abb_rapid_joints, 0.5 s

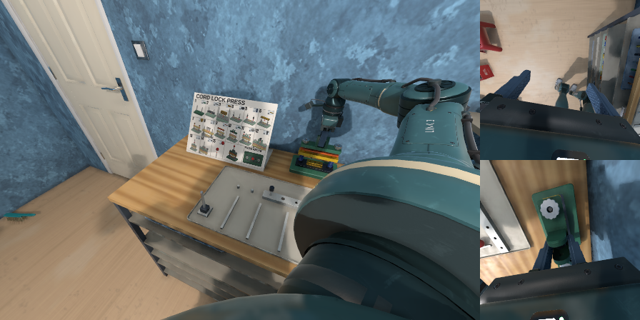R joints -27 99 9 54 108 -80 -60, 325 -718 975, 0 0 -100, 43 -90 0, 30. L joints 97 75 -79 129 94 -99 63, 365 301 1076, 17 3 -98, 17 -99 0, 110. Torso joints 419. Base. Head -42 38. Camera 93 -58 1359, 58 -53 -62, -67 -74 0
T_ROB_R: MoveAbsJ [-27.2,99.1,8.5,54.3,107.9,-79.7,-60.1], vmax, fine, tool0;
T_ROB_R: g_MoveTo 29.8;
T_ROB_L: MoveAbsJ [97.3,74.9,-78.8,128.7,93.9,-98.6,63.5], vmax, fine, tool0;
T_ROB_L: g_MoveTo 109.5;
Set_torso [418.5];
Set_base [0.0,0.0,0.0];
Set_head [-42.0,38.1];

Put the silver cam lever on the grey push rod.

T_ROB_R: MoveAbsJ [-22.2,99.4,7.7,54.1,105.9,-83.3,-59.9], vmax, fine, tool0;
Set_base [-0.1,0.0,0.0];
Set_head [-41.9,38.1];
